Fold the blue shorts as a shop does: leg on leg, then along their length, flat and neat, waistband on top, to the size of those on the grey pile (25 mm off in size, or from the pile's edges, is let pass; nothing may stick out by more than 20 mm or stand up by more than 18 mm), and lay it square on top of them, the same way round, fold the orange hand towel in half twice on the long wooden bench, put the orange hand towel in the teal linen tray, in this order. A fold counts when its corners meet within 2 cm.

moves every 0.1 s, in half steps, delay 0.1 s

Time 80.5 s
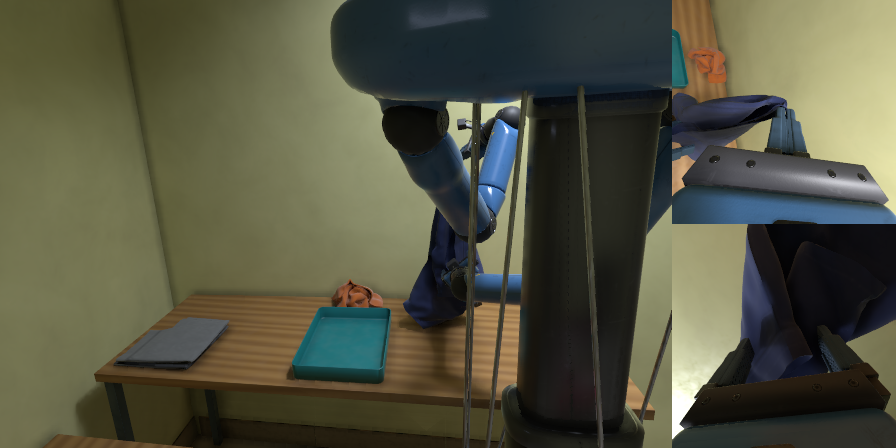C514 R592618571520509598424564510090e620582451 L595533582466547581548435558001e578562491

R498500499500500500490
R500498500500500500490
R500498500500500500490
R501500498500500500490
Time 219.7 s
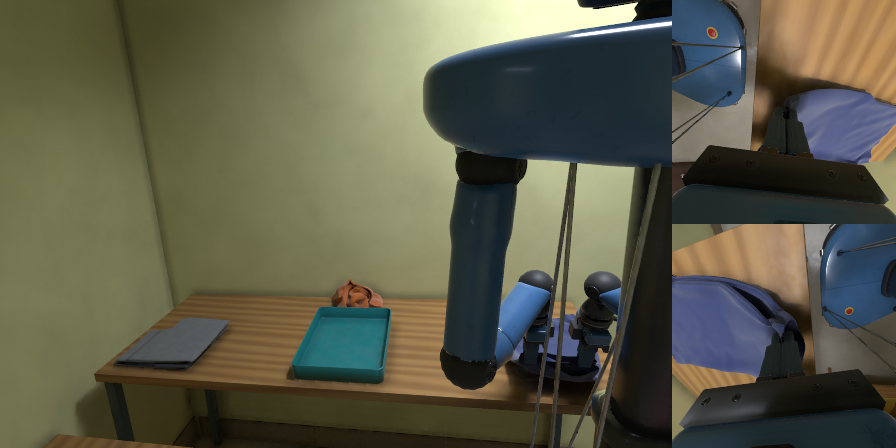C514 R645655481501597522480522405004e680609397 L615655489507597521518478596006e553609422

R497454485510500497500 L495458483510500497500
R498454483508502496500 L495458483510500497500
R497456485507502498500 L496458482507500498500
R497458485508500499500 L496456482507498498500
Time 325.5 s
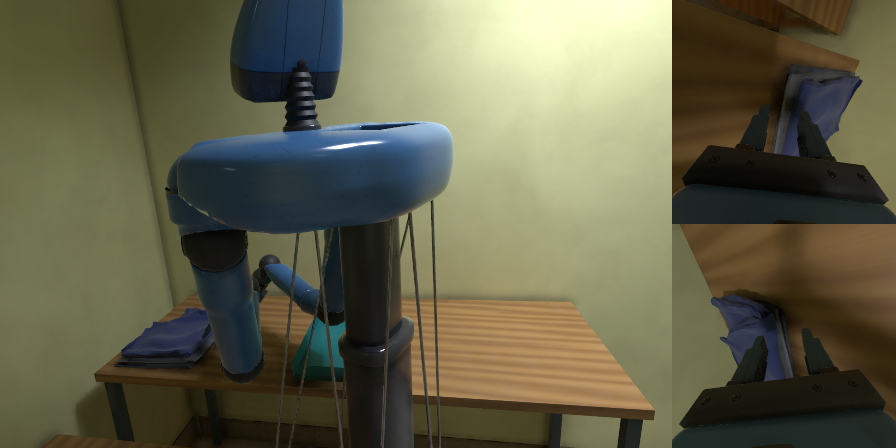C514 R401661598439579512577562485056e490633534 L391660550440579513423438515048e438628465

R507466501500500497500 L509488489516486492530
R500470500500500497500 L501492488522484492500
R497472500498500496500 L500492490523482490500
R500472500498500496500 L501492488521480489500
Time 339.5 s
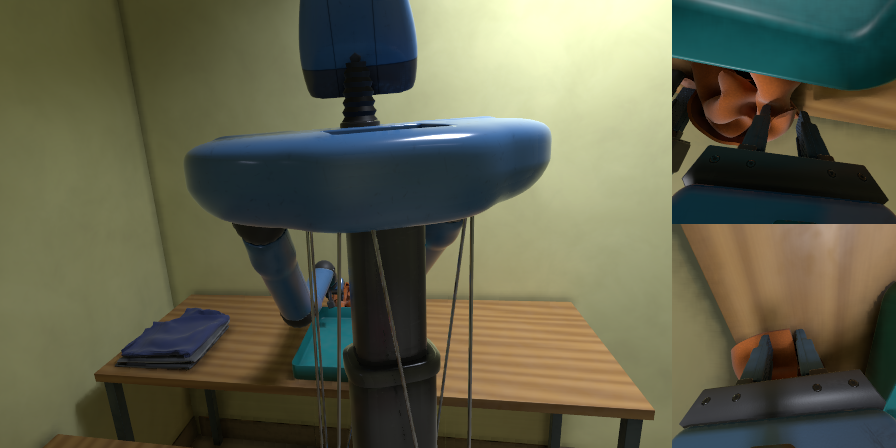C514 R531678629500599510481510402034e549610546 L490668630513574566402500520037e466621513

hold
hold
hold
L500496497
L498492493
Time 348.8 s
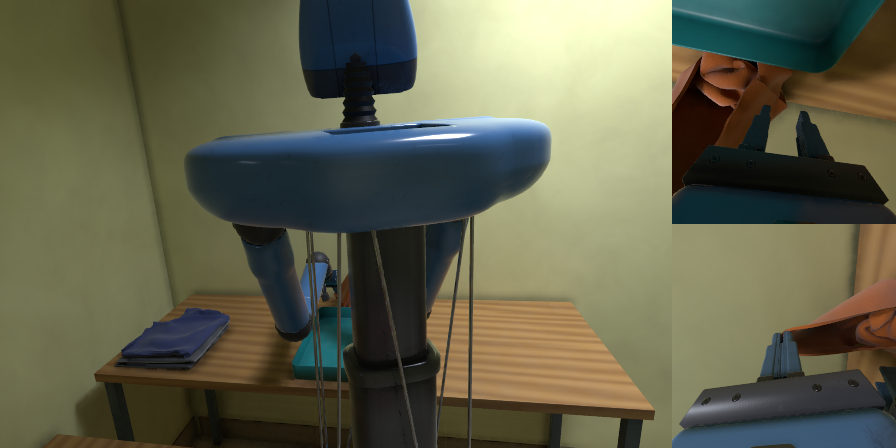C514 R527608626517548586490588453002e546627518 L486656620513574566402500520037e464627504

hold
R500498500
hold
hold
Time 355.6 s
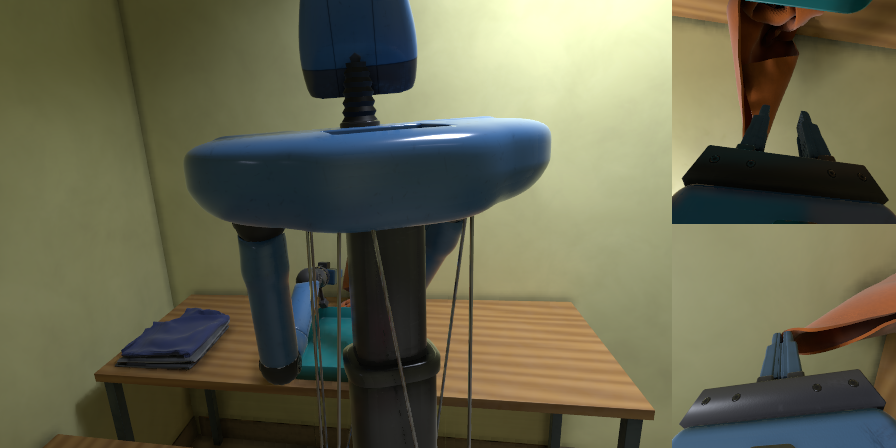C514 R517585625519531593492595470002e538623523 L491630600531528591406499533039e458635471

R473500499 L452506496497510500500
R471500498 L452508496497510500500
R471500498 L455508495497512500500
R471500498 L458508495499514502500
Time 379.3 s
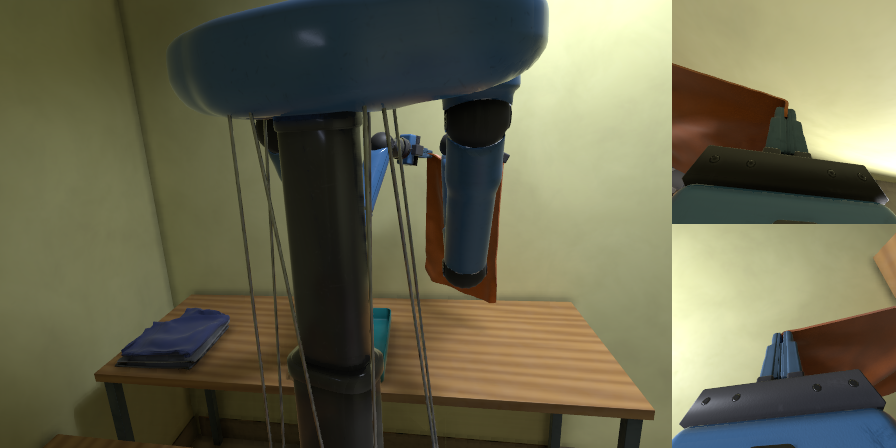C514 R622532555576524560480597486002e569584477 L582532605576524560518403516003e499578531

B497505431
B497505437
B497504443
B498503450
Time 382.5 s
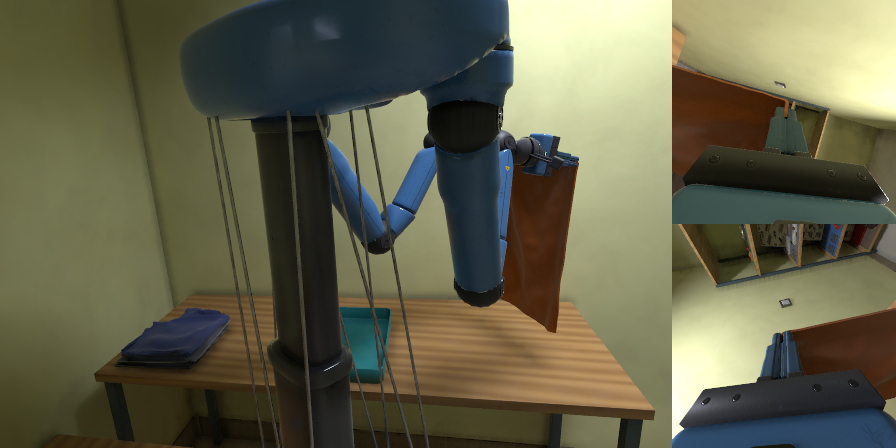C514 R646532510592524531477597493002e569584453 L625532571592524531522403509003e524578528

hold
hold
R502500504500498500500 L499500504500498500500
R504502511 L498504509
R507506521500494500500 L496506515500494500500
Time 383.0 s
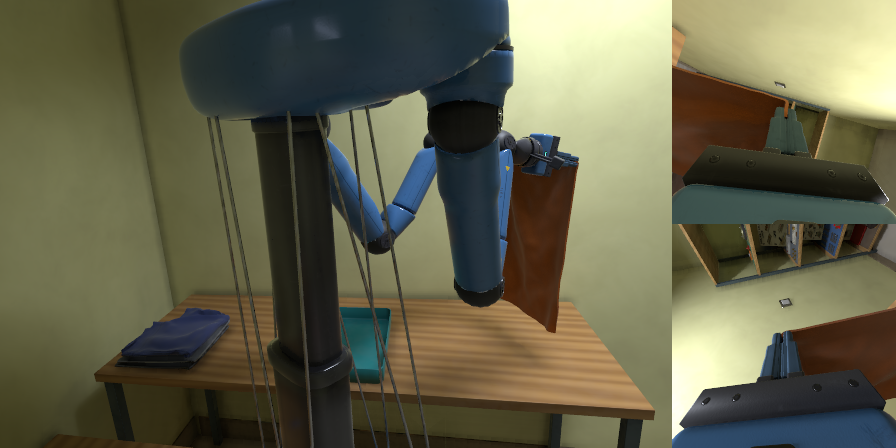C514 R646532510592524532477597493002e569584453 L625532571592524531522403509003e524578528

R511510531500492500500 L494510523500492500500
R515512540502490501500 L492512529500490500500
R515514545502488501500 L491512534500488500500
R515514545501486498500 L491512534502486501500
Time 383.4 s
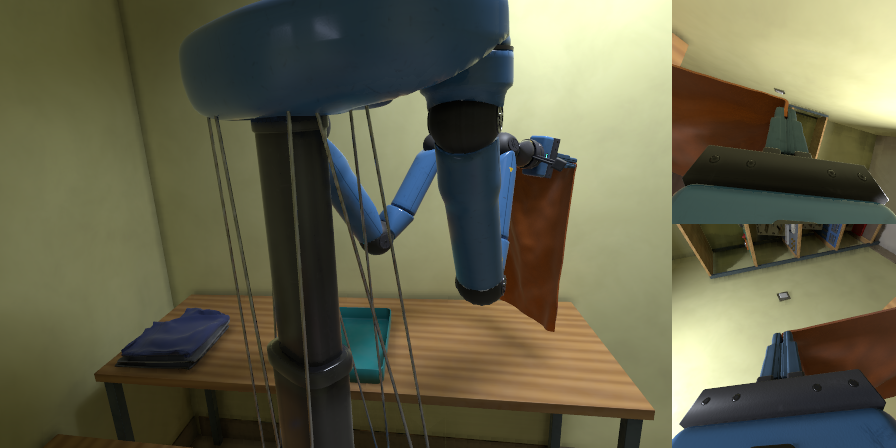C514 R648534517590525537477597492002e570583454 L624534576590524536521403511003e523578528

R515514542501486498500 L491514531502486501500
R517514544500488500500 L491514531500486500500
R517514544500488500500 L492514532500488500500
R517514544502486501500 L492514532500488500500
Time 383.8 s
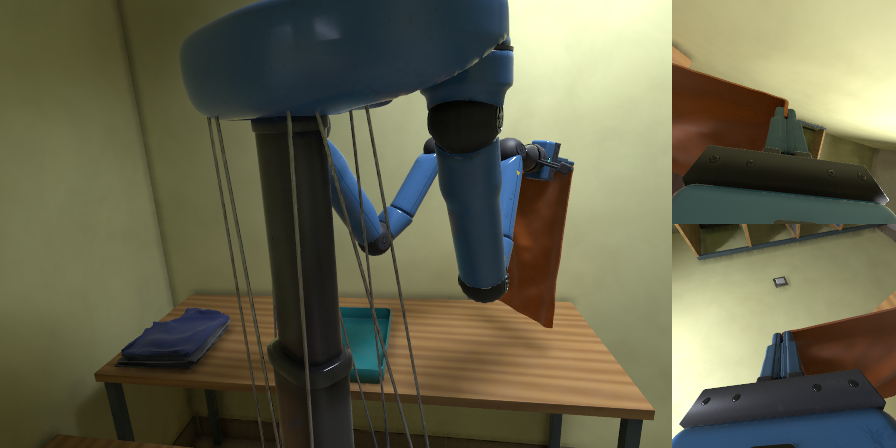C514 R652538527586524545478597490002e572582455 L623537583586524545520403512003e522579528

R518512545502486501500 L491514534500488500500
R517512546500488500500 L491512534500488500500
R514512547500488500500 L491514534500486500500
R515512545501488498500 L491514534500486500500
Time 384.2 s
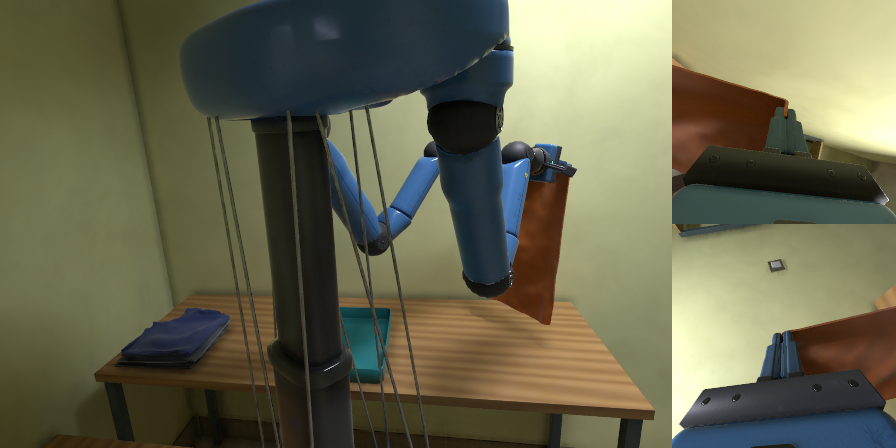C514 R656540536582524553479597488002e575581457 L621540590582524552519403514003e521579529

R515512542501488498500 L491512531500488500500
R514512537502488501500 L492510527500488500500
R512510530502490501500 L493510522500490500500
R507508521500492500500 L495508516500494500500
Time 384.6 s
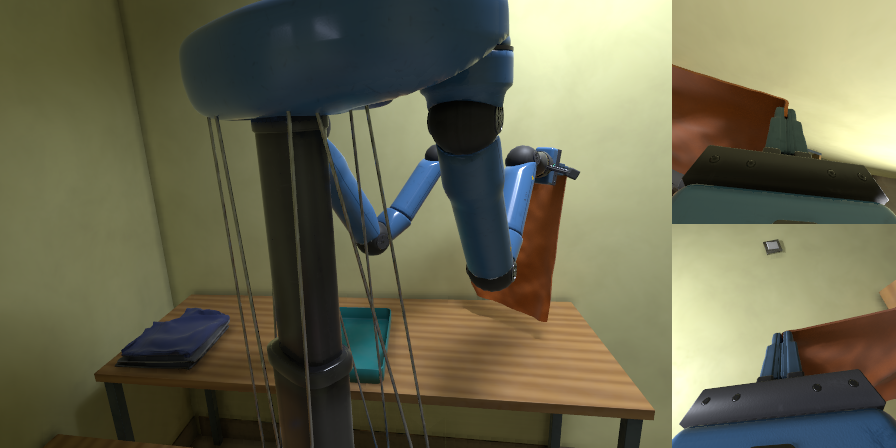C514 R659543546577524560480597487002e578579460 L619543597577524559518403516003e521579530

R502502514 L495504509500496500500
R501498506500498500500 L496500505
R499498502
hold
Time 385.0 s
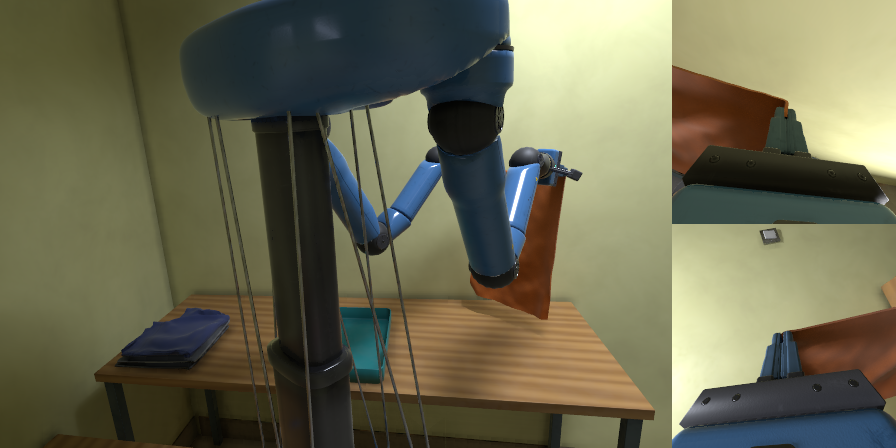C514 R661545550574524563480597486002e579578461 L618545600574524563517403517003e521579530

hold
hold
hold
R500498497 L500498497
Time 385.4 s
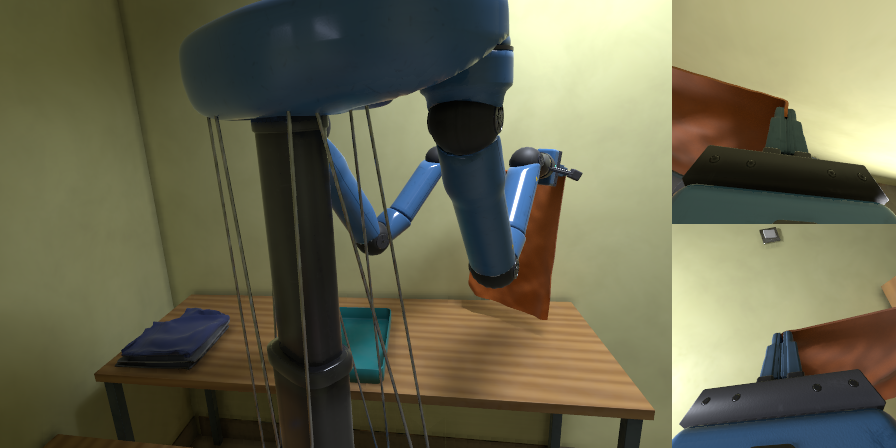C514 R661545550573524564480597486002e579578461 L618545601574524563517403517003e521579530

hold
hold
hold
hold
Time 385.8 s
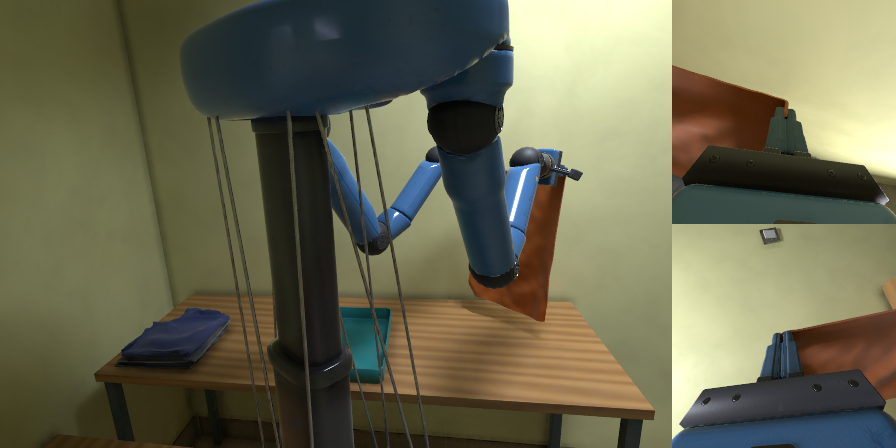C514 R661545550573524564480597486002e579578461 L618545600574524563517403517003e521579530

hold
hold
hold
hold
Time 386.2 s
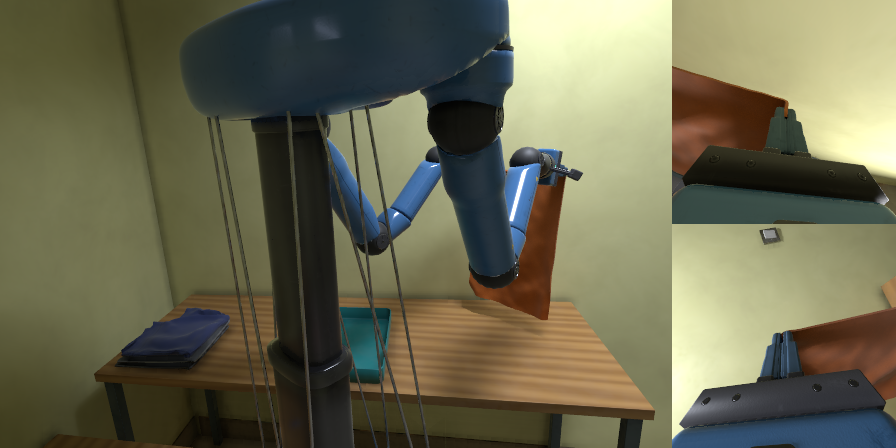C514 R661545550573524564480597486002e579578461 L618545600574524563517403517003e521579530

hold
hold
hold
hold
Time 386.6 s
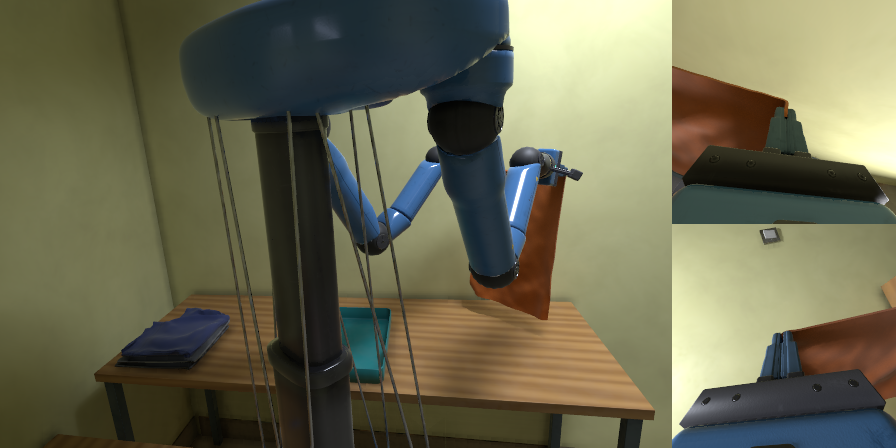C514 R661545550573524564480597486002e579578461 L618545600574524563517403517003e521579530

hold
hold
hold
hold
hold
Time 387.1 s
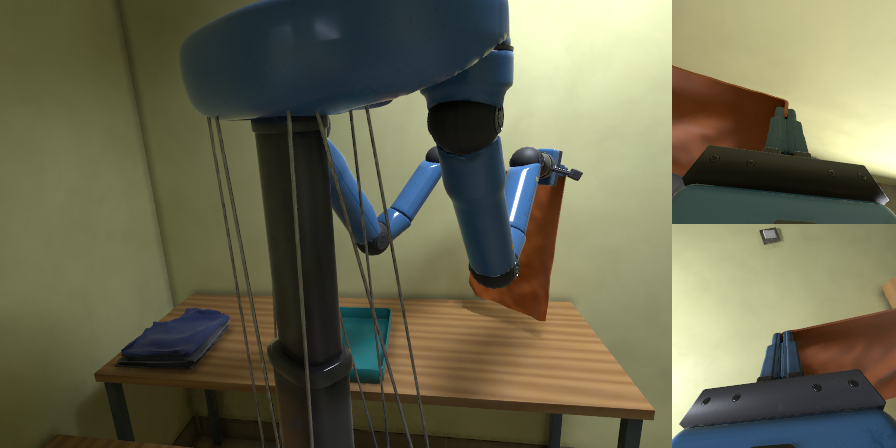C514 R661545550573524564480597486002e579578461 L618545600574524563517403517003e521579530

hold
hold
hold
hold
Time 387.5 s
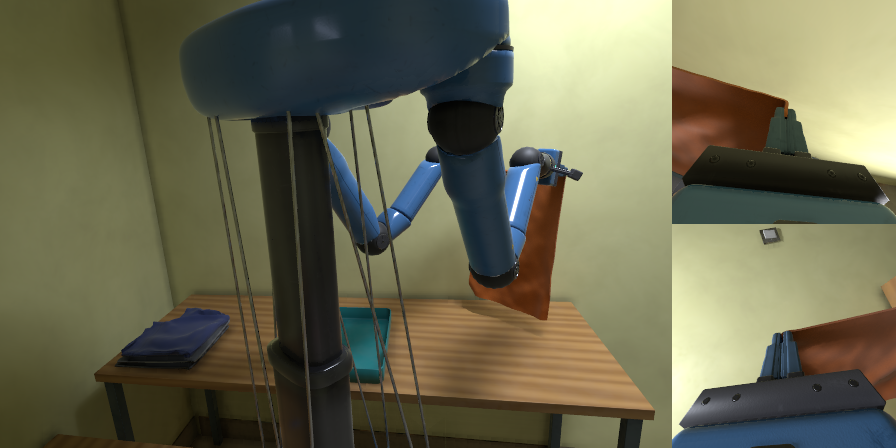C514 R661545550573524564480597486002e579578461 L618545600574524563517403517003e521579530

hold
hold
hold
hold
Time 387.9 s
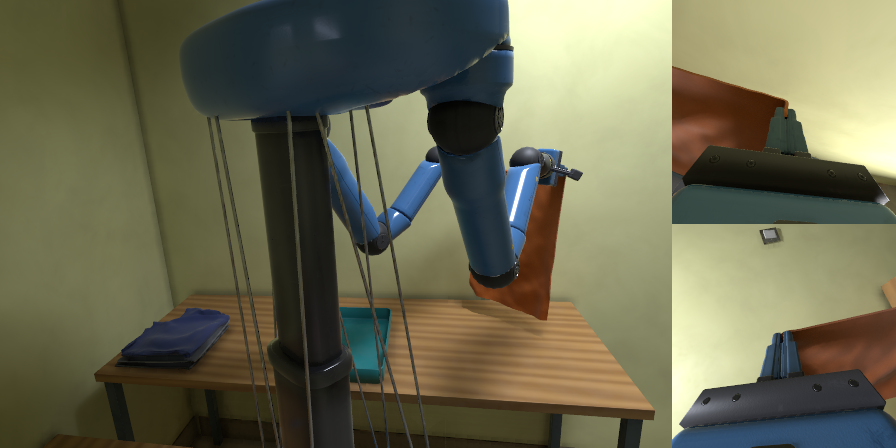C514 R661545550573524564480597486002e579578461 L618545600574524563517403517003e521579530

hold
hold
hold
hold
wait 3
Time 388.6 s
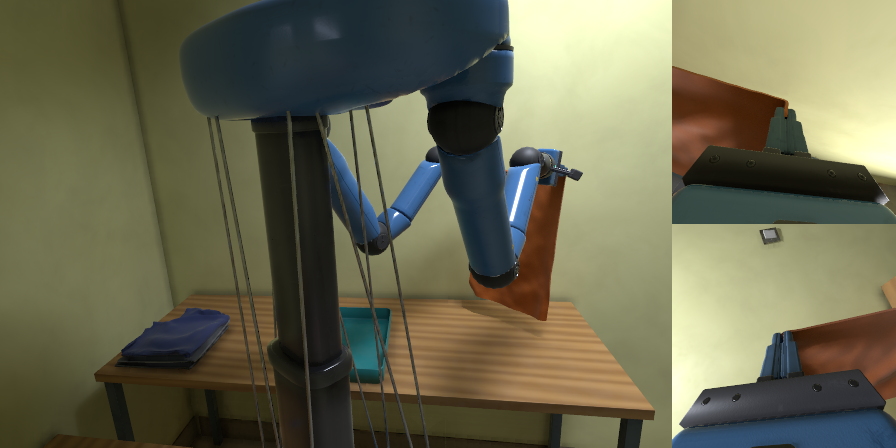C514 R661545550573524564480597486002e579578461 L618545600574524563517403517003e521579530

hold
R497504498 L497504498499500502500
R492510494499500502500 L494510495
R486518489496500505500 L485520490498500503500
R482528484493500505500 L478528486495500506500
R478536480492500507500 L472536481494500508500
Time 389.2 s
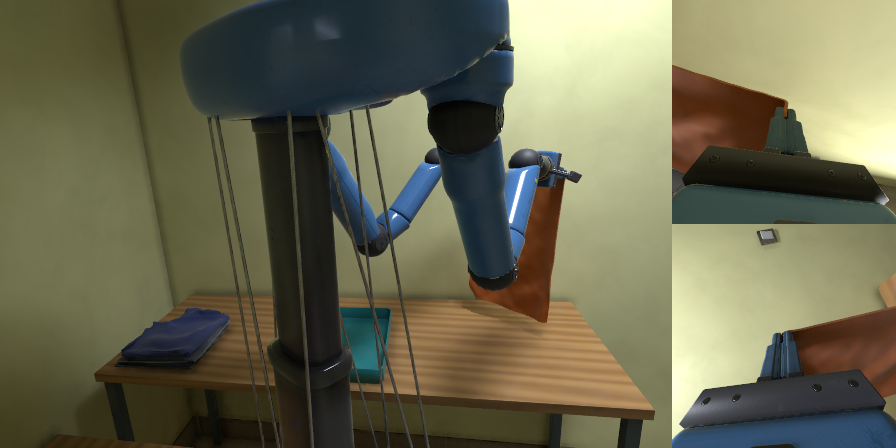C514 R659547549573526563479597485002e578579460 L617547599574526562519403518003e519580529

R473536476494500508500 L470538477493500509500
R470538474493500509500 L470540474491500511500
R470536474490500510500 L470536474493500509500
R468536473490500510500 L468536473493500509500
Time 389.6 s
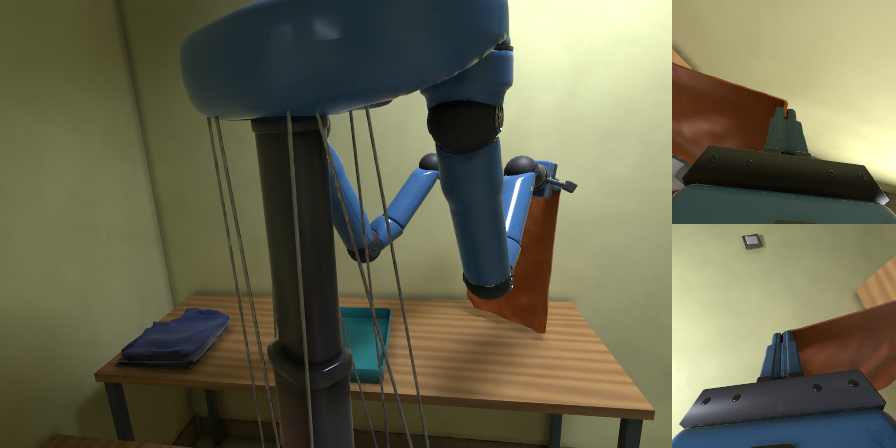C514 R654555544571533562474594480002e574582455 L611556594572534561525406523003e514583525

R467536471491500511500 L467536471491500511500
R467534471493500509500 L465532470491500511500
R467532471493500509500 L464530472490500510500
R465530470491500511500 L464532472490500510500
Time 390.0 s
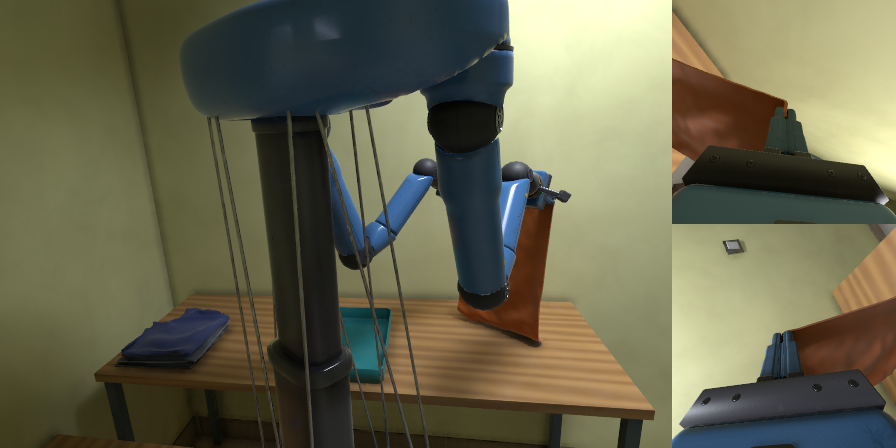C514 R647563538568543559467590473002e570585449 L603563588569543558532410529003e507586521

R463530469490500510500 L467530471493500509500
R463530469490500510500 L465528470493500509500
R463528469491500511500 L463528469491500511500
R463526469493500509500 L462526468491500511500
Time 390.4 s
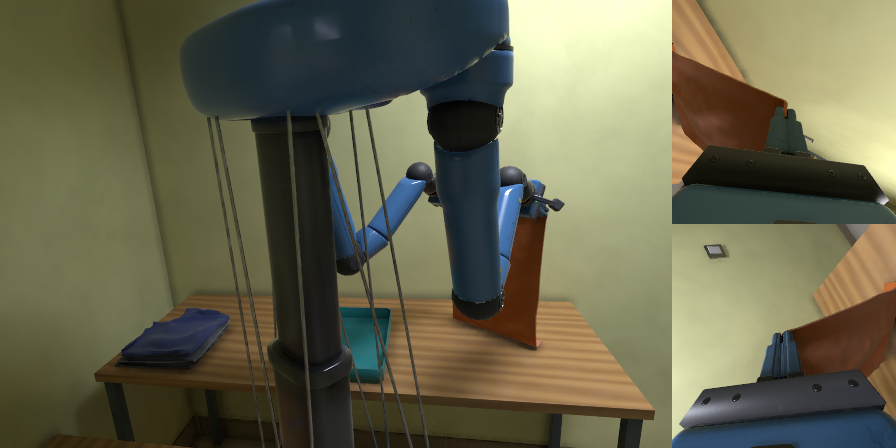C514 R639570531565551556460586467002e565587444 L596570582566551555538414534003e501588517

R463528469491500508500 L460526466491500511500
R463528469490500510500 L462526465491500508500
R462526468491500511500 L463524466491500508500
R463526466491500511500 L462524468491500511500
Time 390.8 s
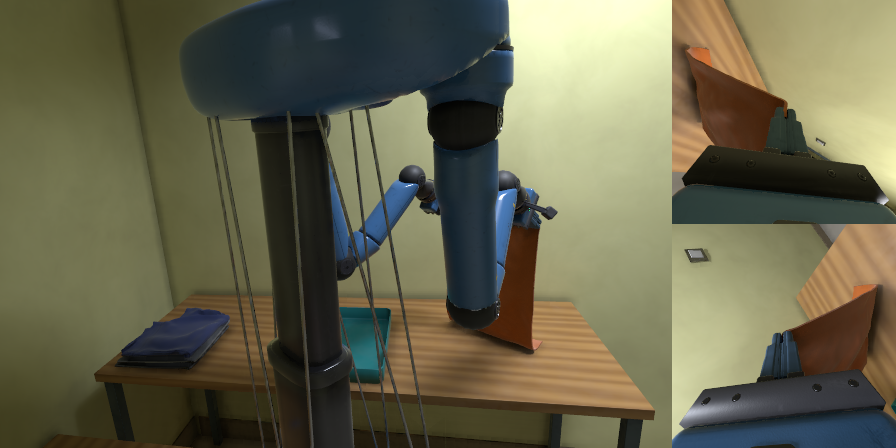C514 R631576524561559553454581462002e561589438 L587576574562559552544420540003e495589513

R463526466491500511500 L462524468491500511500
R459526468491500511500 L462526468491500511500
R459524468491500511500 L462526468491500511500
R460522466491500508500 L460524466491500511500
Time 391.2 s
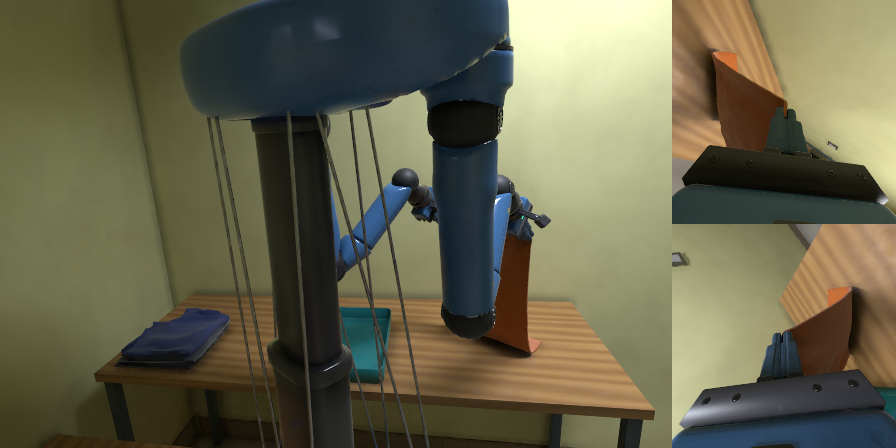C514 R622582517556567549448574457002e557590432 L579582567557567548550426545003e488590510

R460522466491500508500 L460522466490500510500
R460522466491500511500 L460522466491502508500
R462520468491498511500 L460522466493502509500
R463520466491498511500 L460520466491500511500
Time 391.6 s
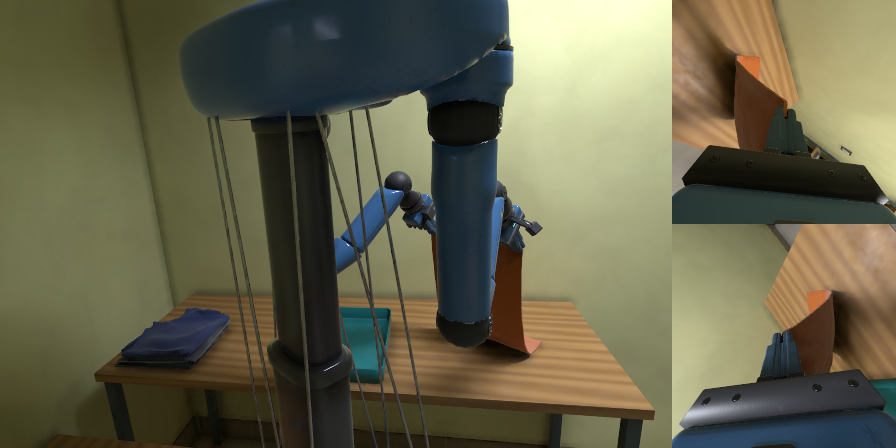C514 R614586510552573545444569453002e553590426 L571586561552573543555432549003e481590506

R462520465491500511500 L462518465491500511500
R462518465491500511500 L462518465491500511500
R462516465491500508500 L460518466490500510500
R463514469491500508500 L463516469491500508500
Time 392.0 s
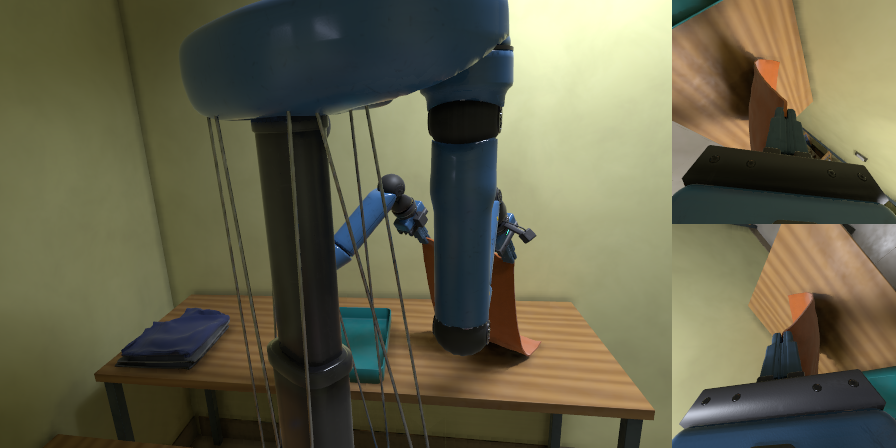C514 R605591502544580540439560448002e550590419 L561591552546580538560440553003e474590503

R467512474494500508500 L470514474494500508500
R476508481495500506500 L479508481495500506500
R489506489 L489506489
L495504496
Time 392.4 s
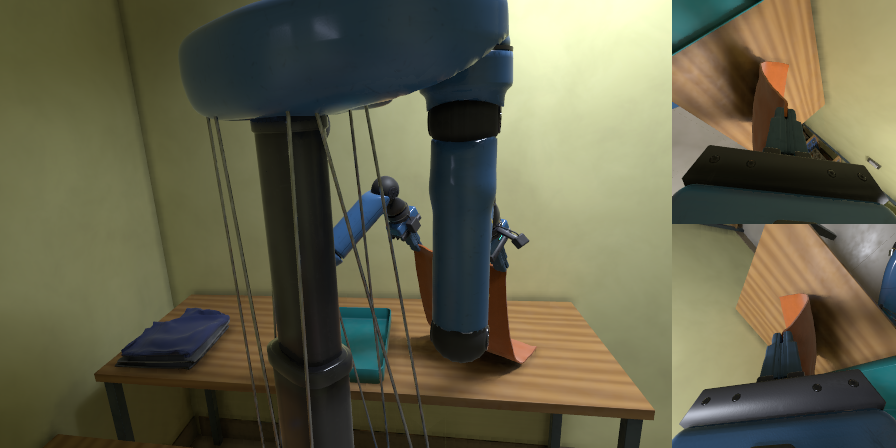C514 R598594496540584536436554446002e548590414 L554594546542584534563446556003e469589501

R500500500499500502500 L498500499
hold
hold
R498500499
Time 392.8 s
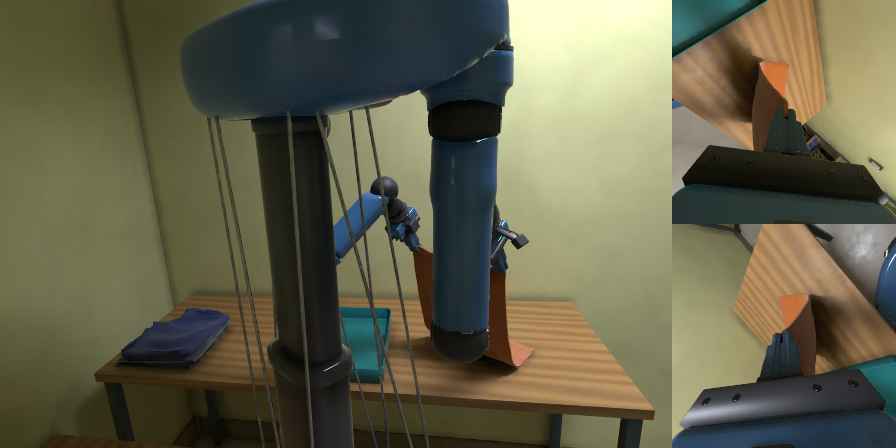C514 R597594495540585535435553445002e548590414 L554595545541585534564447556003e468589501

hold
L500500500
hold
hold
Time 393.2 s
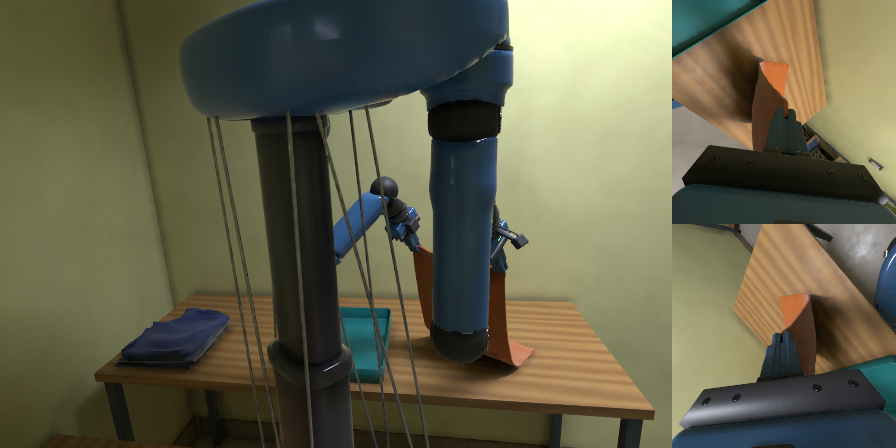C514 R597594495540585535435553445002e548590414 L554595545541585534564447556003e468589501

hold
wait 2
R500504500 L500502500
R500514500e500516500 L500514500e502516501
R500530500e502534501 L498530499e503534502
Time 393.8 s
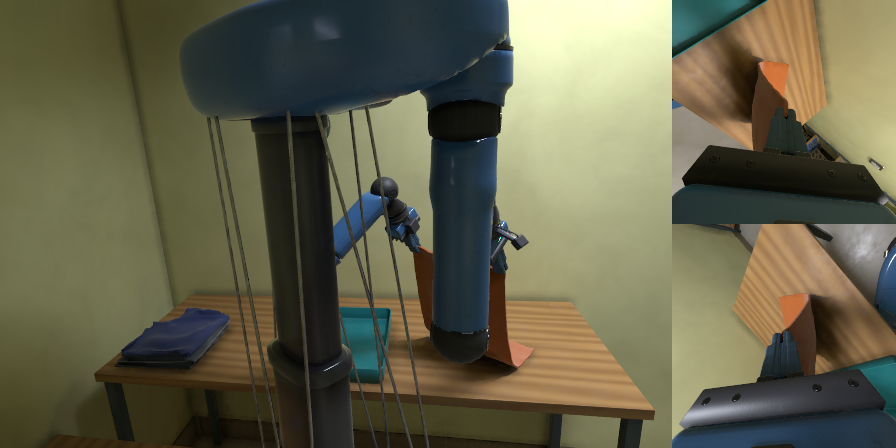C514 R597595495540585535435553445002e548590414 L554595546541585534564447556003e468589501

R500544500e498542499 L498544499e500544500
R500552500e498540493 L500552500e494540498
R500550500e498540493 L500550500e496540499
R500542500e500540497 L500544500e500540500
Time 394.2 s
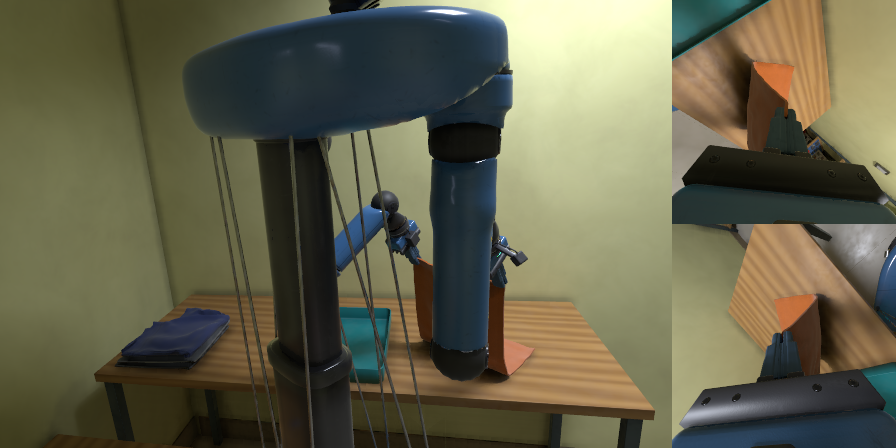C514 R597606495540585535435553445002e547598413 L554606546541585534564447556003e467597500

R500536500e502540501 L500536500e504540501
R500536500e502540501 L500536500e504540501
R500538500e502540501 L500538500e504540501
R500534500e502542504 L500534500e506542502
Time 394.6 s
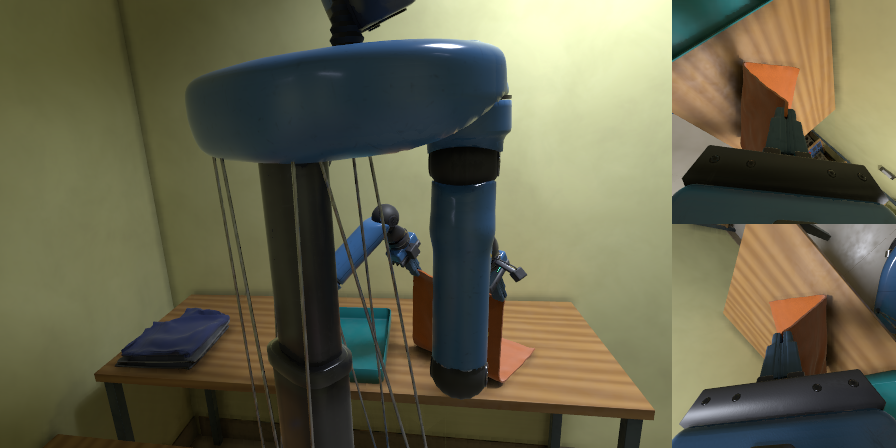C514 R597613495540585535435553445002e547607413 L554613546541585534564447556003e467606500

R500520500e504536508 L500522500e512538504
R500506500
hold
hold
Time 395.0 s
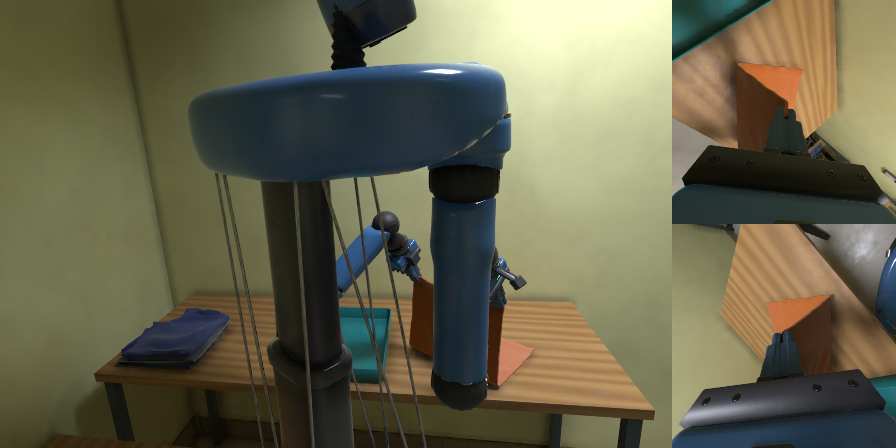C514 R597618495540585535435553445002e548614414 L554618546541585534564447556003e468613501

R498502499
hold
hold
hold
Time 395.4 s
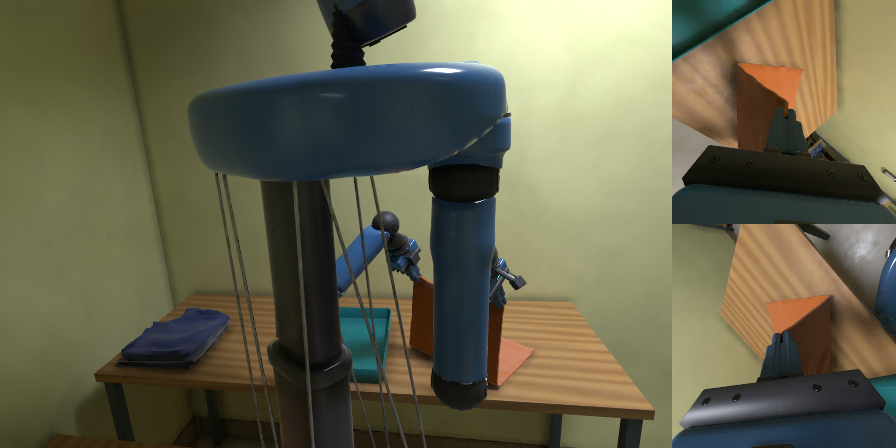C514 R597618495540585535435553445002e548613414 L554618546541585534564447556003e468613501

hold
hold
hold
hold
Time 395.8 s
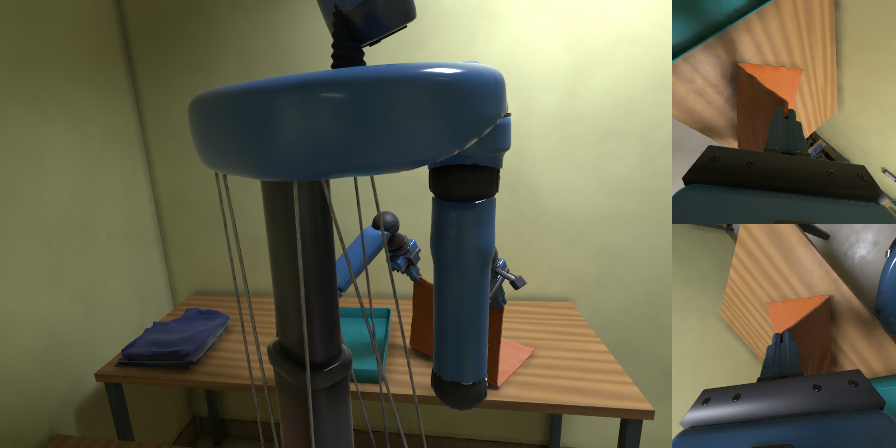C514 R597618495540585535435553445002e548613414 L554618546541585534564447556003e468613501

hold
hold
hold
R503500502 L502500504499500502500
R508502506499500502500 L505502507498500503500
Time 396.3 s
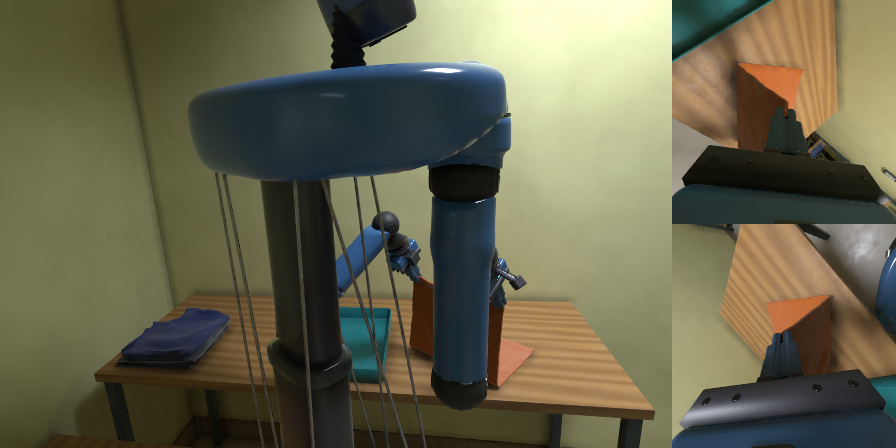C514 R597618495540585535435553445002e548613414 L554618546541585534564447556003e468613501

R517506514496500505500 L513504513496500505500
R524508521495500506500 L518506519495500506500
R529512525494500508500 L521510524494500508500
R532516527494500508500 L523514526493500509500
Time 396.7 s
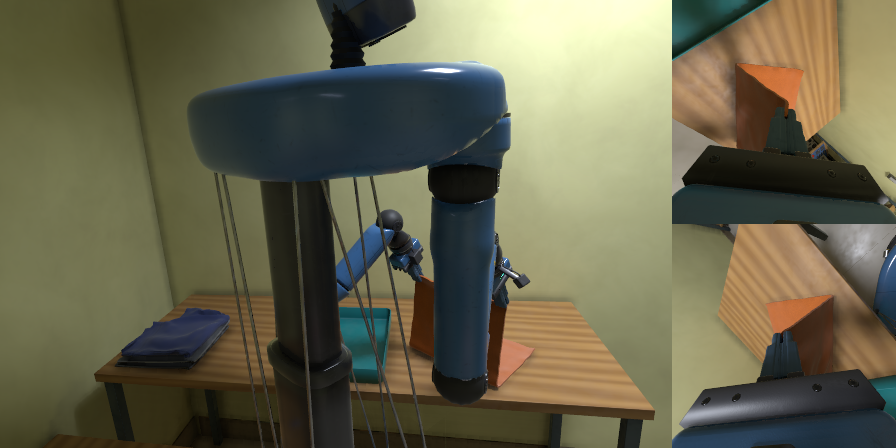C514 R600619498537587533434550444002e550614420 L556619548539587531565450557003e474613503

R533520529494500508500 L525516527493500509500
R533520526493500509500 L525516527493500509500
R531520525493500509500 L523518526494500508500
R530522523494500508500 L521522524494500508500
